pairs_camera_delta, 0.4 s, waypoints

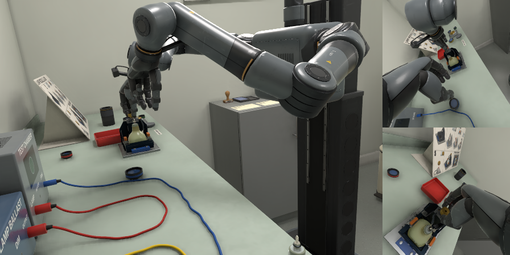R -209 -51 1028, 11 96 26, -57 -16 81, 17, tips 16 32 122, 25 66 124, 6 64 123, -13 40 64. L -107 -63 780, 10 96 26, 56 16 -81, 30, tips 17 -24 123, 26 -70 125, 6 -71 125, -13 -40 67. Base. Camera 322, -10 -96 -26

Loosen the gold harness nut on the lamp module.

R: position x=-2 y=-1 z=+1 rotation rx=-1.1 ry=-9.9 rz=-2.6 grip=-15 thumb thumb_x=+2 thumb_y=+19 thumb_z=-6 index index_x=-1 index_y=-11 index_z=-3 middle middle_x=+0 middle_y=-7 middle_z=-2 ring ring_x=+0 ring_y=+0 ring_z=-5 | L: position x=-1 y=-1 z=+2 rotation rx=-0.1 ry=+0.0 rz=+0.0 grip=+1 thumb thumb_x=+0 thumb_y=+0 thumb_z=+0 index index_x=+0 index_y=+0 index_z=+0 middle middle_x=+0 middle_y=+0 middle_z=+0 ring ring_x=+0 ring_y=+0 ring_z=+0
